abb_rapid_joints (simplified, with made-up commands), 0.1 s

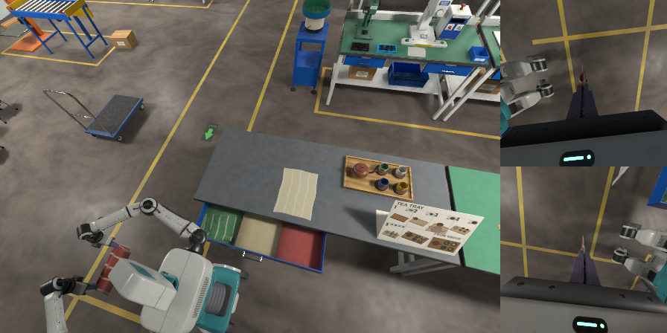R joints 109 18 -92 65 -73 99 -43, 543 -96 1008, -1 5 -100, -100 -3 0, 3. L joints 114 22 -100 70 -67 95 -40, 536 118 1007, 0 -5 -100, 100 4 0, 3. Torso joints 281. Base. Camera -382 -73 2284, 21 -48 -85, -96 -27 -8
T_ROB_R: MoveAbsJ [109.0,17.7,-91.8,65.1,-72.8,99.1,-43.0], v10, fine, tool0;
T_ROB_R: g_MoveTo 2.7;
T_ROB_L: MoveAbsJ [114.0,21.7,-100.0,70.0,-66.9,94.6,-40.2], v10, fine, tool0;
T_ROB_L: g_MoveTo 3.2;
Set_torso [281.1];
Set_base [0.0,0.0,0.0];

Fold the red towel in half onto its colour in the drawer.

T_ROB_R: MoveAbsJ [109.2,18.0,-91.7,65.7,-72.8,99.1,-42.7], v40, fine, tool0;
T_ROB_R: g_MoveTo 0.3;
T_ROB_L: MoveAbsJ [114.2,21.9,-100.0,70.6,-66.9,94.6,-39.8], v40, fine, tool0;
T_ROB_L: g_MoveTo 2.3;
Set_base [-13.8,0.0,0.0];
